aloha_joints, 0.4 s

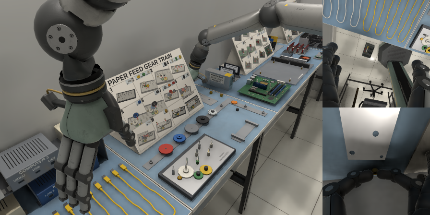R joints 88 47 -119 56 -43 14 27, 695 -467 810, 32 7 -94, 12 99 11, 5, tips 0 -14 129, 23 88 140, 0 9 131, -23 83 142. L joints -18 145 18 113 -56 42 -125, 474 340 1121, 0 0 -100, 0 -100 0, 126, tips 0 76 145, 23 -74 147, 0 -74 147, -23 -74 147. Torso joints 727. Base. Camera 233 533 1426, 44 -71 -55, -87 -49 -5
[-0.315, 2.533, 0.319, 1.972, -0.971, 0.733, -2.180, 1.00, 0.000, 0.076, 0.145, 0.023, -0.074, 0.147, 0.000, -0.074, 0.147, -0.023, -0.074, 0.147, 1.536, 0.812, -2.079, 0.984, -0.755, 0.237, 0.468, 0.04, 0.000, -0.014, 0.129, 0.023, 0.088, 0.140, 0.000, 0.009, 0.131, -0.023, 0.083, 0.142, 0.727, 0.000, 0.000, 0.000]

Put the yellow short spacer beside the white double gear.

[-0.315, 2.533, 0.319, 1.972, -0.970, 0.733, -2.180, 1.00, 0.000, 0.076, 0.145, 0.023, -0.074, 0.147, 0.000, -0.074, 0.147, -0.023, -0.074, 0.147, 1.561, 0.829, -2.075, 1.015, -0.776, 0.225, 0.467, 0.00, 0.000, -0.012, 0.128, 0.023, 0.089, 0.139, 0.000, 0.005, 0.129, -0.023, 0.089, 0.140, 0.727, 0.000, 0.000, 0.000]
